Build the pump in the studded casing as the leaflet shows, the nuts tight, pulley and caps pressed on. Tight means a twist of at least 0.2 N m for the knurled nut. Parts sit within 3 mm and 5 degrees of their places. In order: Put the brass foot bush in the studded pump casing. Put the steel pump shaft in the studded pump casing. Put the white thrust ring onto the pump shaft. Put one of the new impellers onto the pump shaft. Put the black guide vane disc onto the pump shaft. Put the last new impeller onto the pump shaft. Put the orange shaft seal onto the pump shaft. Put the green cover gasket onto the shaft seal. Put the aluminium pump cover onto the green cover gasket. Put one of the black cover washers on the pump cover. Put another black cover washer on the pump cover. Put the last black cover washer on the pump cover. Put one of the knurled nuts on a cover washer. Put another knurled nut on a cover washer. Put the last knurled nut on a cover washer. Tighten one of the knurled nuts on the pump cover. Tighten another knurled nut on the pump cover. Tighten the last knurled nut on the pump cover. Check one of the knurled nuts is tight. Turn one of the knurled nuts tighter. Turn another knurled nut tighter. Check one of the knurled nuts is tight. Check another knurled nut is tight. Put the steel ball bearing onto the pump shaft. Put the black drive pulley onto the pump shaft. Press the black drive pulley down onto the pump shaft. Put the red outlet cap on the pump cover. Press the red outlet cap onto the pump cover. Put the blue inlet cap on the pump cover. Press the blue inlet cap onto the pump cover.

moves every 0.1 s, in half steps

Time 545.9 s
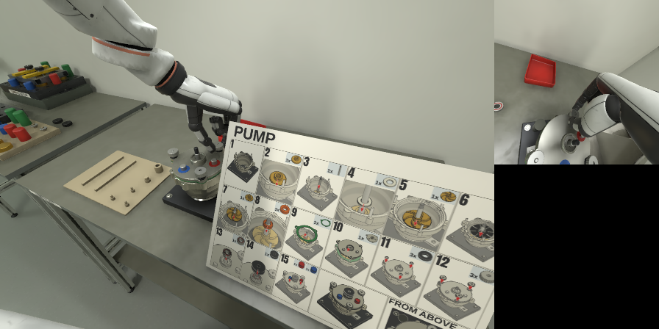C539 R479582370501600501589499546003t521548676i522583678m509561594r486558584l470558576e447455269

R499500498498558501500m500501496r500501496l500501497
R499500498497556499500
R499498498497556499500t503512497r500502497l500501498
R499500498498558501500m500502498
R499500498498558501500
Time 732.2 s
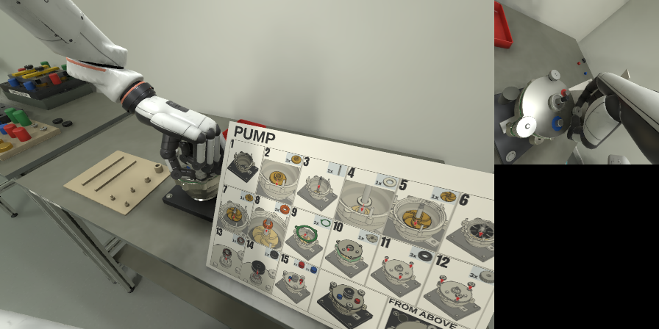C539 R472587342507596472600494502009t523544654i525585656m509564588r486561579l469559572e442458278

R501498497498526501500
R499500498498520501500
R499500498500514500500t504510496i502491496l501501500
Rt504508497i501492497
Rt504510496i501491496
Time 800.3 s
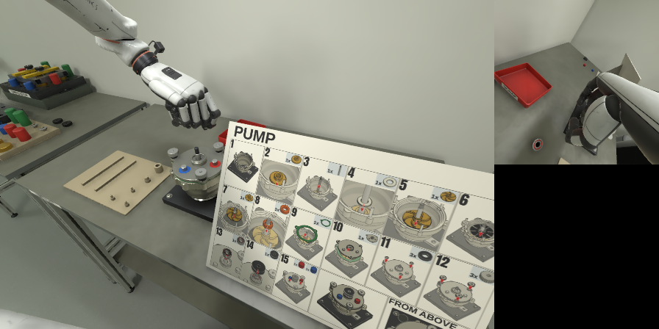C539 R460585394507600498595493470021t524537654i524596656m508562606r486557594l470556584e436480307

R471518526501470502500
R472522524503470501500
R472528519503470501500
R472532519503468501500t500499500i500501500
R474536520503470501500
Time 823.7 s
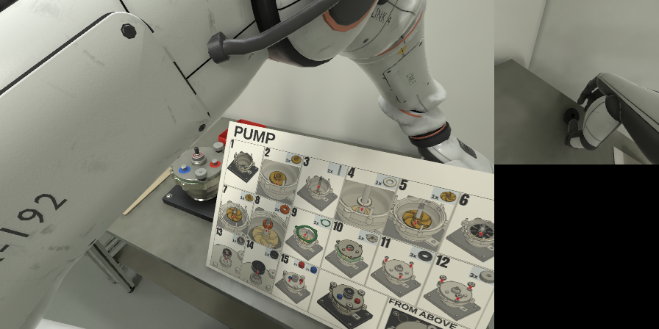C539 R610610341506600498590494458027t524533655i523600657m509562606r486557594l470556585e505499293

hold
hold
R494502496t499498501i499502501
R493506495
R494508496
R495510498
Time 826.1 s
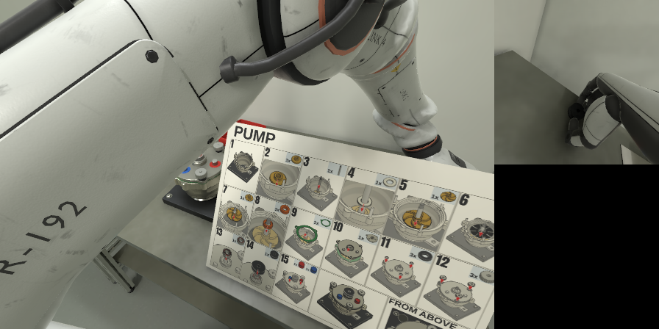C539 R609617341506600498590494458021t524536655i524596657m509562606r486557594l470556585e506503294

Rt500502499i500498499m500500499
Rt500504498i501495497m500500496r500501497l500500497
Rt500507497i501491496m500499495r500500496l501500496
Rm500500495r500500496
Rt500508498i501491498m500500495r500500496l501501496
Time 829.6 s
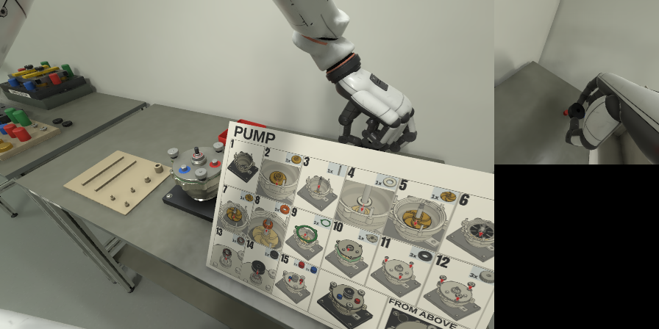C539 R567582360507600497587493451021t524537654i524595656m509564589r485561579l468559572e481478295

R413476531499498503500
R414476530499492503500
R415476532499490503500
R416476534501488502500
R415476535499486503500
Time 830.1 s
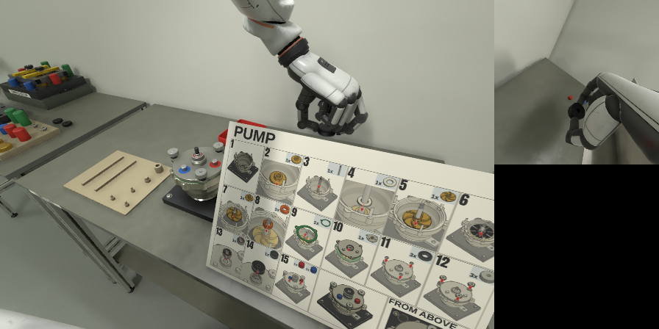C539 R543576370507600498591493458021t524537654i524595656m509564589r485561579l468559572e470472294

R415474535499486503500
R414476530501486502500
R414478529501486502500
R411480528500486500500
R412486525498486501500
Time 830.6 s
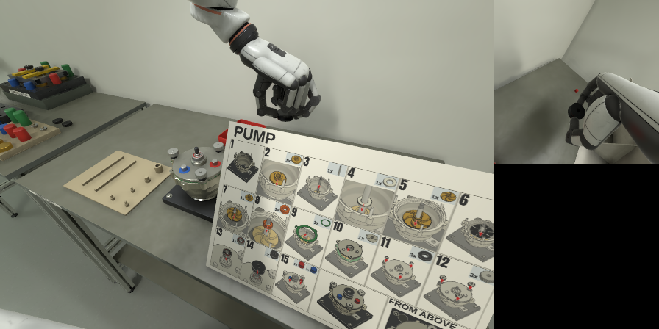C539 R519570379508600498595492471021t524537654i524595656m509564589r485561579l468559572e459468293

R414490522499486503500
R414490517501486502500
R412492509501484502500
R411496501499482503500
R408498487499480503500
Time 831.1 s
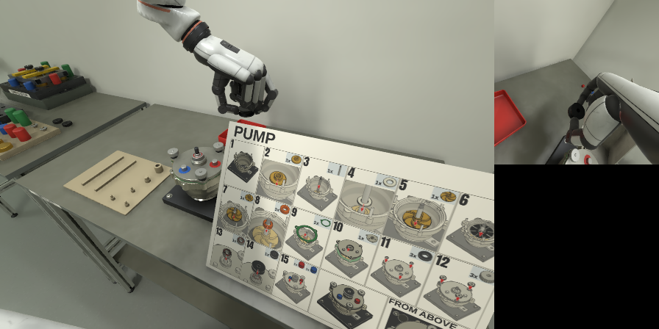C539 R495569382507600499599493486021t524537654i524595656m509564589r485561579l468559572e450465289

R406500474501480502500
R407500460501480502500
R416502451499480503500
R432504443499480503500
R449508436499482503500
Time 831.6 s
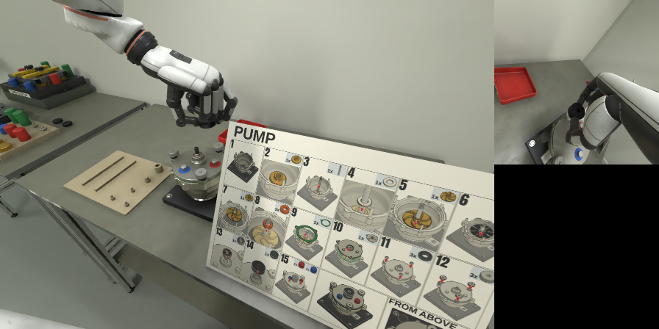C539 R473570370508600501600492505021t524537654i524595656m509564589r485561579l468559572e443457275

R462516434499484503500
R475522439499486503500
R487524457
R497522477
R500514491
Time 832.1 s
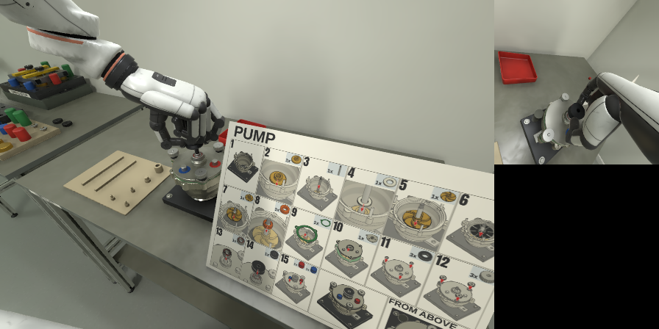C539 R467576358507600501599493514021t524537654i524595656m509564589r485561579l468559572e442454265

hold
R502498499
hold
hold
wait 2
R504500498
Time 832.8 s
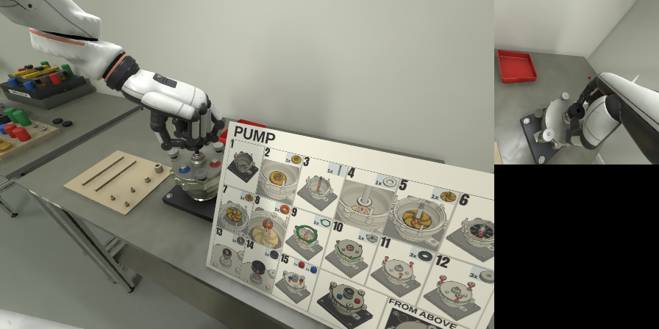C539 R467576358506600501599494513021t524537654i524595656m509564589r485561579l468559572e442454266

R505500497
hold
R501498497
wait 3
R502500499
R502502499
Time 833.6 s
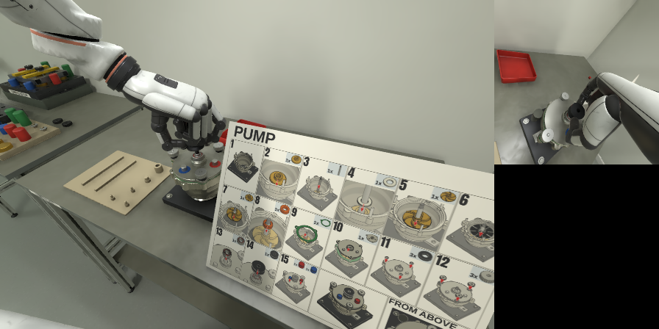C539 R468577358506600501599494513021t524537654i524595656m509564589r485561579l468559572e442454266

R502504499
Rt501507498
hold
hold
R501498497
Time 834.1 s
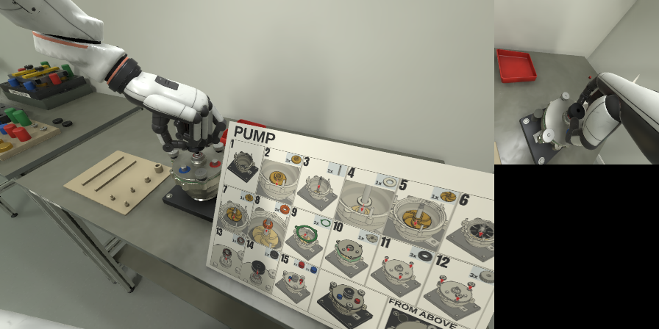C539 R468577358506600501599494513021t524537654i524595656m509564589r485561579l468559572e442454266

R500500496
hold
R499500498
R499502498
R501504497
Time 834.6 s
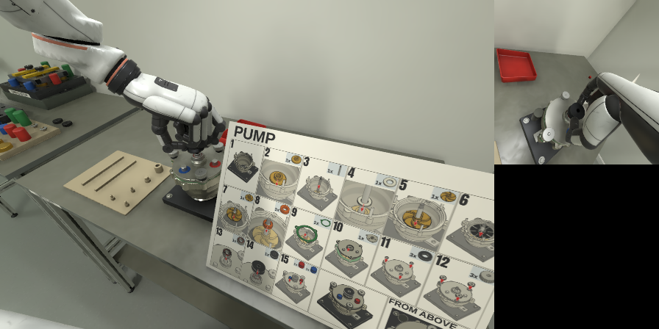C539 R468578358506600501599494513019t524538654i524593656m509564589r485561579l469559572e442454266

hold
R501502497
R502502499
R502504499
hold
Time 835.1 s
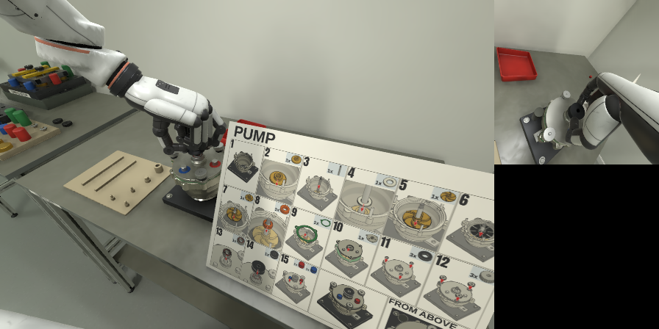C539 R468579358506600501599494513019t524538654i524593656m509564589r485561579l469559572e442454267

hold
Rt501507498i501493498l501500500
hold
R502498499
Rt501509497i501492497
R501500497t501510497i501491497
R501502497t501511497
R499504498i502490496
hold
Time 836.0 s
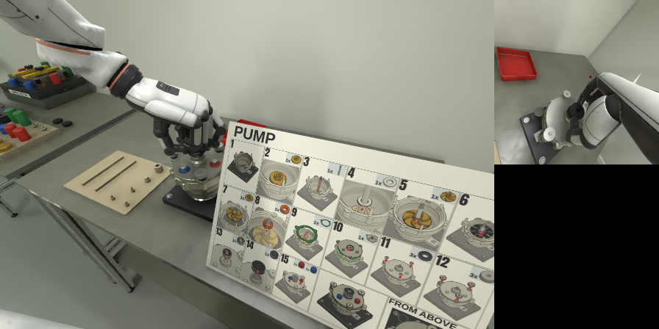C539 R468580358506600501599494513019t524539655i524593657m509564589r485561579l469559572e442454268

R502502499
R502502499
R502504499t501506498i500494498
R501504497t501505498i500495498
hold
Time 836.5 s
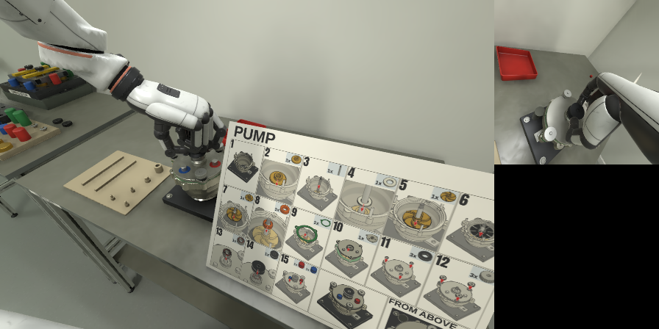C539 R468581358506600501599494513019t524539655i524593657m509564589r485561579l470559572e442454268

hold
Rt501504499i501496499
Rt500501500i500499500
R502498499t500499500i500501500
Rt500498500i500502500
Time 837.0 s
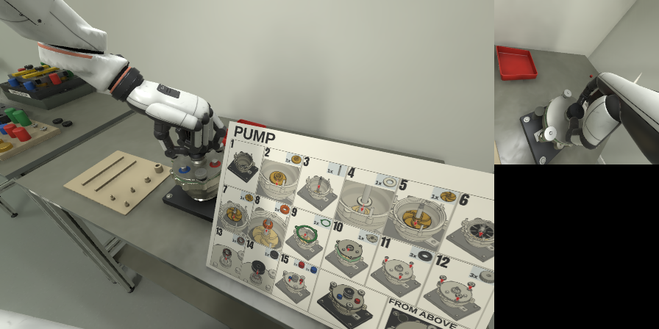C539 R468581358506600501599494513019t524539655i524594657m509564589r485561579l470559572e442454268

Rt500497500i500503500
Rt499496500i499504500m500499503r500499502l500499502
Rt499494501i499507501m500499508r500498507l500498506
Rm500497510r500498507l500498506
Rm500498510r500499508l500498507
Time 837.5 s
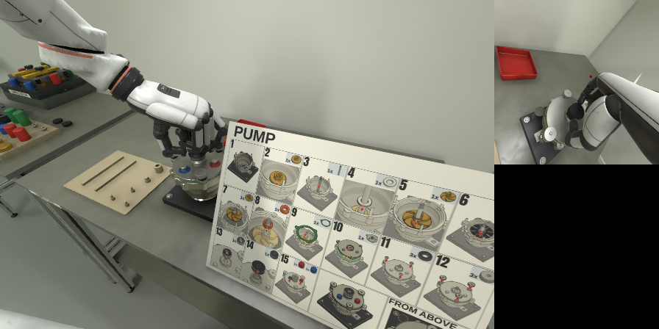C539 R468581358506600501599494513028t523532656i523601657m509562596r485559585l470557577e442454268

Ri500501500m500500508r500499507l500499506
Rm500501506r500498507l500499506
hold
hold
hold
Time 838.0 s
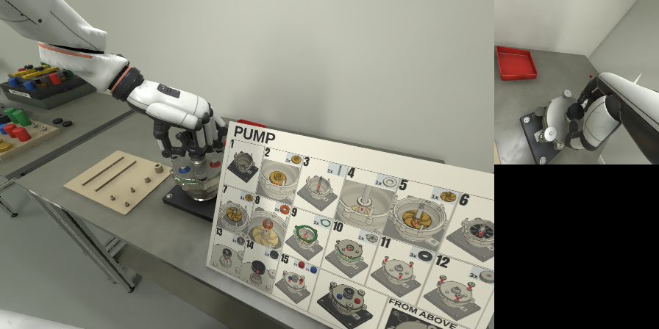C539 R468581358506600501599494513030t523531656i523602658m509562605r485557593l470556584e442454268

R501492497
R502484499
R502480499
R502482499t500503499i500497499
R500484500t500502500
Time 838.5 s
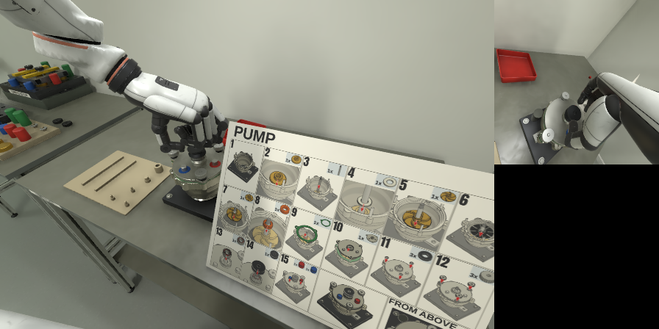C539 R468577358506600501599494513028t523532655i523601657m509562605r485557593l470556584e442454266

R500488500t500507499i501493498m500500497r500500497l501500497
Rt500499500i500498499m499500500r500500501l501500500
Rt500504498i501494498m500500498r500500499l500500499
Rt501502500i500499501m500500502r500500502l500500502
Rt501506500i500496501
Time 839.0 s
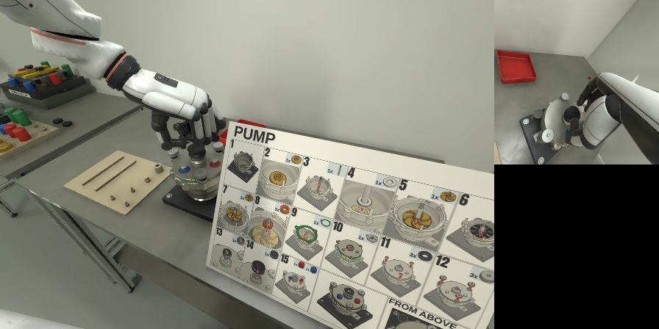C539 R468576358506600501599494513020t524537655i524595656m509562604r485557593l470556584e442454265

hold
Rt500504500i500497500
Rt500502498i501496498m500500499r500500499l500500499
Rt500499500i500499500m500500501r501500500l500499500
Rt500499499i500498499m500500501
Rt501505498i501494498m500500497r500500497l500500498
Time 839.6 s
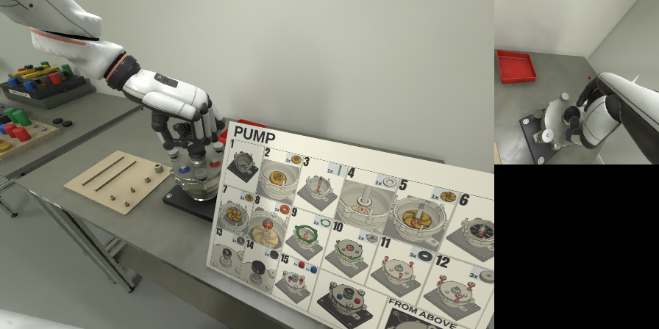C539 R468576358506600501599494513015t524540654i525591656m509561605r486557593l470555585e442454266

Rt500504500i500498500m500501500r500500501l500501500
Rt500509501i500497501r500500501
Rt500502502i500498502r500500502l500500502
Rt500502501i500496501
Rt500501500i501495500
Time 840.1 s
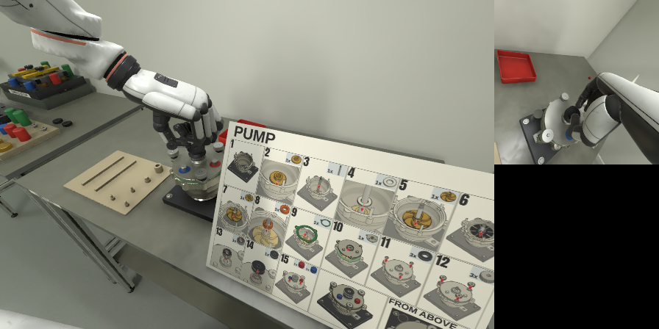C539 R468576358506600501599494513006t524547655i525586657m509562605r486557594l470556585e442454266

Rt500503500
Rt500500499i500499500
Rt500503498i500496498m500500499r500500499l500500498
Rt500501500i500499500m500500501r499500500l500500499
Rt500502500i500497499m499500500r500500499
Rt501506498i501494497m500500496r500501496l500501497
R502502499t500501500i500501500m500500501r500500501l500500501
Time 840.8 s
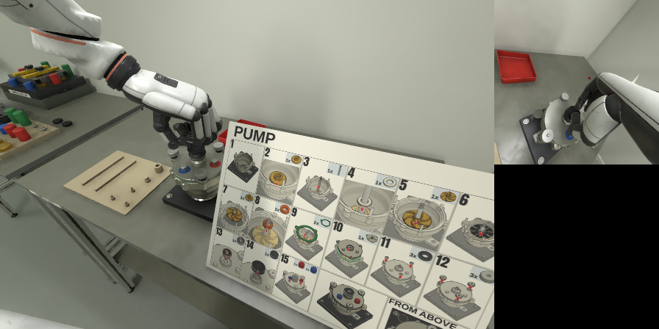C539 R468576358506600501599494513000t525551654i526580655m509562604r486557592l470556583e442454266

R502504499m500500502
R501506497m500500503r500500503
R501508497
R501508497t500499501
R501506497
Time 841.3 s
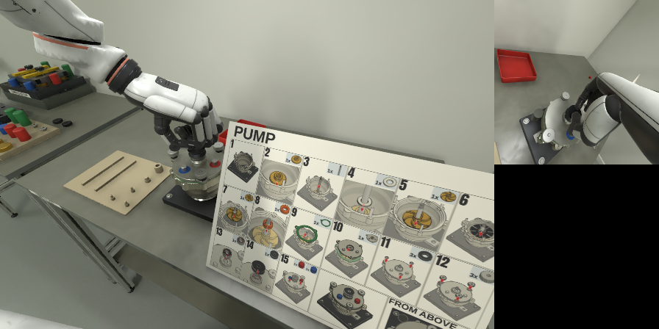C539 R468578358506600501599494513000t524551654i526583656m509562605r486557594l470556585e442454266

hold
Ri499500501
hold
Ri499500502
R501508497t500500501i500499501
R501510497t501503499i501497499m500500499r500500498l500500499
R501514497t501508497i501493497m500500495r500500496l500500496
R501518497t502511495i502490495r500500496l501501496
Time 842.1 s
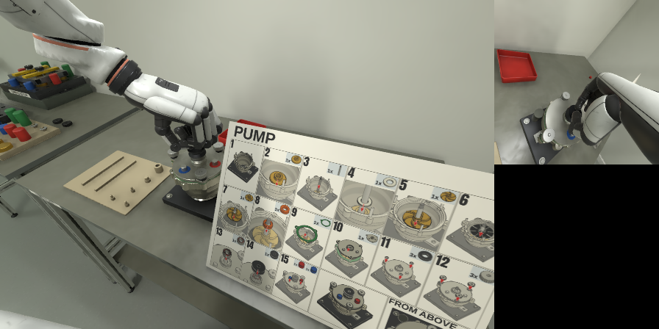C539 R468578358506600502599494513000t525556652i526579654m509562602r486558591l470556582e442454267

R502520499t501509497m500500495r500500496l501501496
R500520500t501505499i501495499m500500495r500500496l501501496
R499522498t500502501i500497501r500500496
Ri500498501m500500496r500501496l500501497
Rt500500501m500500496r500501496l500501497
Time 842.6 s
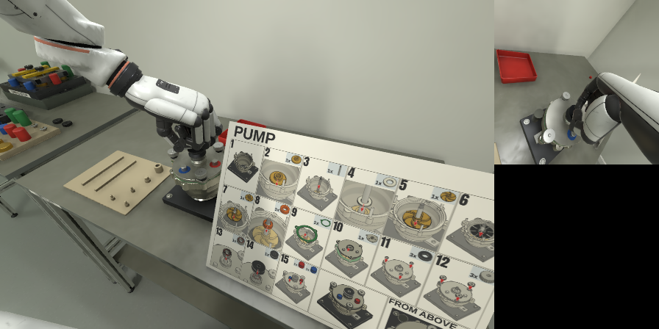C539 R468579359506600502599493513000t525559650i527577652m509562596r486558585l470557577e442454267

Rt500500502i500499502m500500496r500501496l500501497
Rt500499502i500500502m500500496r500501496l500501497
R499520498t500498503m500501496r500501497l500501497
R501508497r500501497l499501498
R500496496i499501503
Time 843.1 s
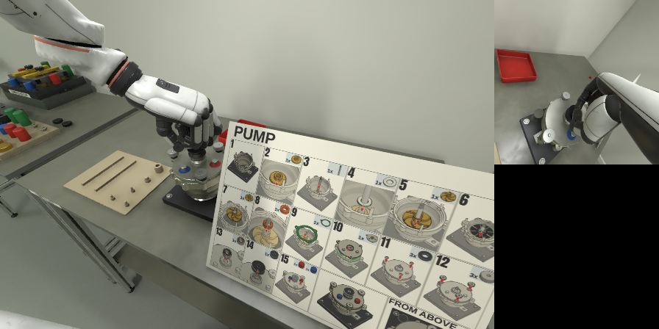C539 R468578358506600502599494513000t525558651i527577653m509563590r486559580l469559573e442454267

R500490496t500496503i499503503m500500503r500500502l500499502
R501488497t500494502i499505502m500499508r500499505l501498505
R500490500t499488502i498511502m500499508r500498511l501497510
R500492500t499495501i499503501m500499507r500498507
Rt499493501i499506501r500499504
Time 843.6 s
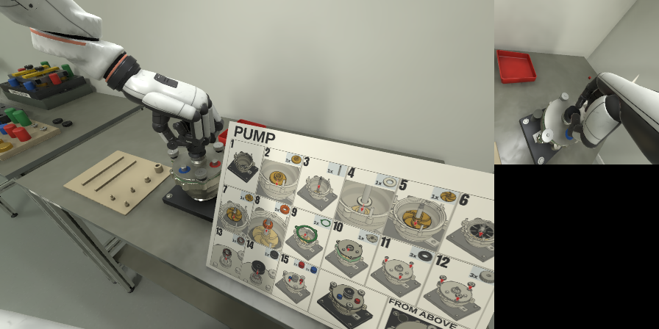C539 R468576358506600501599494513004t524548654i525585657m509561599r486557589l470556582e442454265

Rt500491501i499508500m500500503r500500503l500500503
Rt499485502i498514500m500500503
Rt499485502i498513500m500500503r500500503
Rm499500505r500500502
Rt500496499
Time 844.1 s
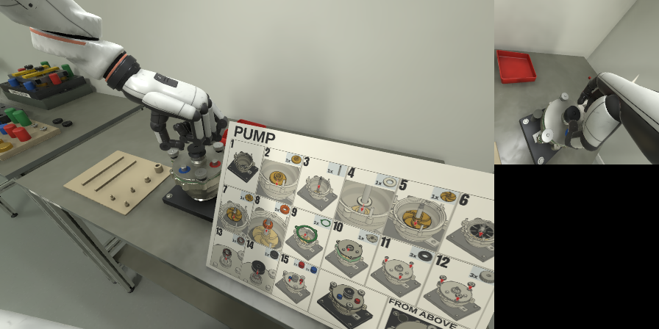C539 R468576358506600501599494513029t523531656i523601657m509561604r486557593l470556584e442454265

hold
Rt500500499
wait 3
R502504499
R502508499
R502512499
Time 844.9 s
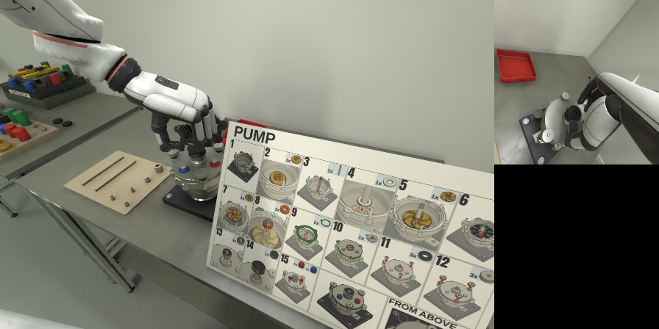C539 R468578358506600501599494513029t523531655i523601657m508561606r486557593l470556584e442454266

R502514499
R501514497
R499510498
R499506498
R499504498
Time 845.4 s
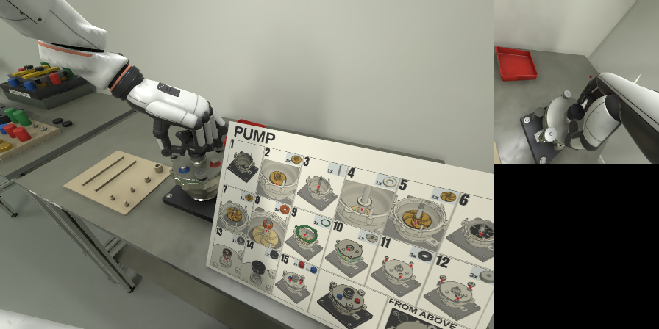C539 R468581358506600501599494513029t523531655i523601657m508561606r486557593l470556584e442454268

R501502497
hold
Rt500503499i500498499
Rt501505499i501495499
hold
Rt501506500i501495500
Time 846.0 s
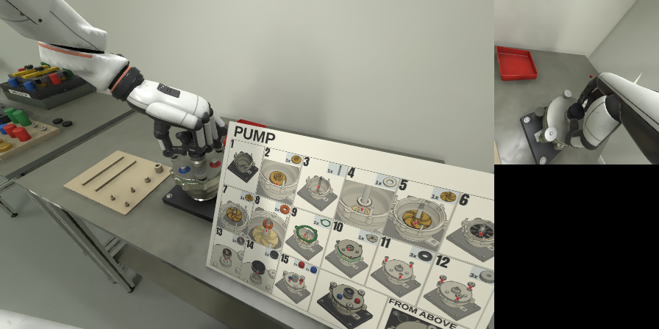C539 R468581358506600501599494513023t524535654i524597656m508561606r486557593l470556584e442454268

Ri500495500
Rt500499500i499500500
Rt500501499i500498499m500500498r500500499l500500499
Rt500504498i501496498m501500495r500500496l500500496
Rt500507498i501494498
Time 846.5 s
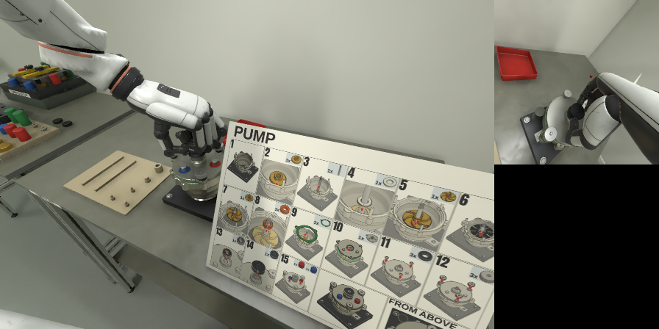C539 R468581358506600501599494513021t524537654i524596656m509561602r486557591l470556582e442454268

Rm500500495r500500496l501501496
Rt501507498i501493498m500500495r500500496l501501496
Rt501506499r500500496
Rm500500496r500501496l500501497
Rm500500496r500501496l500501497
